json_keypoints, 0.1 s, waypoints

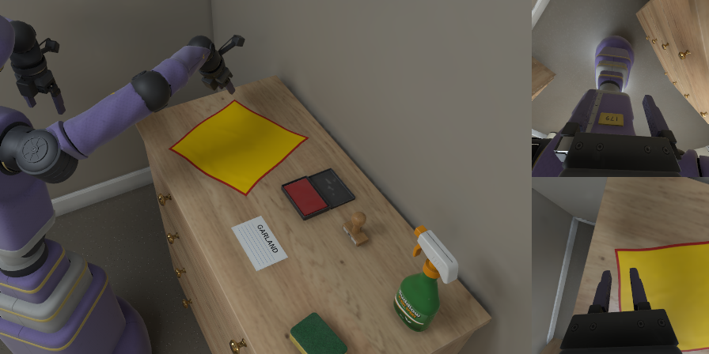R 527 -362 937, 42 -16 -89, -35 -94 0, 26. L 226 -34 1025, 0 0 -100, 0 -100 0, 68. Camera -471 -773 1756, 65 19 -74, 30 -95 1
{"right": {"points": [476.6, -342.3, 1044.4, 535.0, -340.1, 937.1, 518.6, -383.4, 937.2]}, "left": {"points": [226.1, -34.6, 1144.5, 225.9, -78.3, 1024.4, 225.8, 9.7, 1024.6]}}

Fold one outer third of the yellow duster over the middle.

{"right": {"points": [476.2, -342.8, 1010.4, 534.9, -340.7, 903.3, 518.5, -384.0, 903.4]}, "left": {"points": [225.1, -34.7, 1111.1, 225.0, -78.5, 991.1, 224.9, 9.5, 991.1]}}
